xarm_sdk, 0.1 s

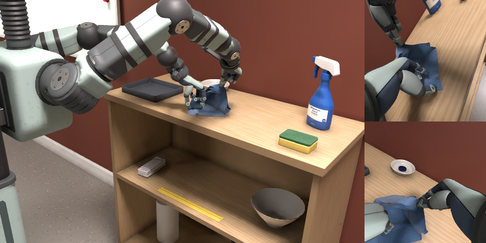R 633 -268 979, 2 43 -90, 100 -4 0, 0, tips 12 32 106, 14 43 105, 5 37 54, -8 35 48. L 542 -218 908, -10 -11 -99, -89 46 4, 17, tips 13 -18 104, 13 -61 105, 6 -36 62, -8 -34 55. Camera -395 -964 1361, 70 60 -39, 65 -76 1
right.set_servo_cartesian([633.3, -268.4, 979.2, 179.7, -25.5, 87.6])
right.set_gripper_position(0)
right.move_thumb(12.4, 32.1, 106.2)
right.move_index(13.9, 43.5, 105.5)
right.move_middle(5.5, 37.4, 54.4)
right.move_ring(-8.3, 35.4, 48.3)
left.set_servo_cartesian([541.7, -217.6, 907.7, 177.5, -8.1, -117.3])
left.set_gripper_position(184)
left.move_thumb(12.5, -18.3, 104.1)
left.move_index(12.7, -60.5, 105.4)
left.move_middle(5.6, -36.2, 62.4)
left.move_ring(-8.3, -33.8, 55.3)

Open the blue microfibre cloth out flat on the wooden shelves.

right.set_servo_cartesian([633.3, -268.5, 979.2, 179.8, -25.5, 87.6])
right.set_gripper_position(5)
right.move_thumb(13.5, 46.3, 102.1)
right.move_index(15.8, 32.7, 101.2)
right.move_middle(5.5, 36.9, 54.9)
right.move_ring(-8.2, 35.2, 48.5)
left.set_servo_cartesian([540.9, -217.5, 906.9, 177.5, -8.1, -117.2])
left.set_gripper_position(186)
left.move_thumb(12.6, -18.4, 104.2)
left.move_index(12.8, -60.4, 105.4)
left.move_middle(5.6, -36.2, 62.5)
left.move_ring(-8.3, -33.8, 54.9)
